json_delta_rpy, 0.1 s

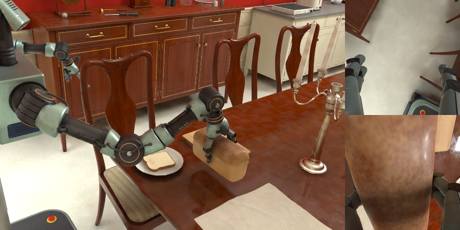R 636 -525 878, 31 -4 -95, 95 0 31, 87, tips 0 -62 144, 12 41 147, -12 43 147. L 480 479 812, 38 20 -90, 40 -92 -4, 126, tips 0 75 145, 12 -74 147, -12 -74 147. Camera -162 -1260 1584, 53 70 -47, 81 -58 5

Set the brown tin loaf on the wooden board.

{"right": {"position": {"x": 11.8, "y": 14.3, "z": 0.2}, "grip": 0.57}}
